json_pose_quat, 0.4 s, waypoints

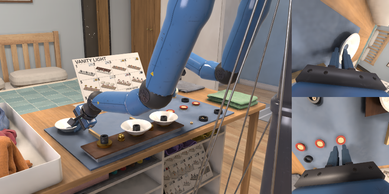R 485 -309 907, 0 0 -100, 21 98 0, 14. L 675 135 834, 71 -6 -70, 69 -5 72, 14. Base. Camera -226 811 1319, 58 -75 -31, -79 -61 0
{"right": {"position": [0.485, -0.309, 0.907], "rotation": [0.001, -0.105, -0.994, 0.001], "gripper": 0.014}, "left": {"position": [0.675, 0.135, 0.834], "rotation": [0.287, 0.676, 0.626, 0.263], "gripper": 0.014}, "base": [0.000, 0.000, 0.000]}

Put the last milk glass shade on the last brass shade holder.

{"right": {"position": [0.485, -0.309, 0.908]}, "left": {"position": [0.675, 0.135, 0.833], "gripper": 0.000}}
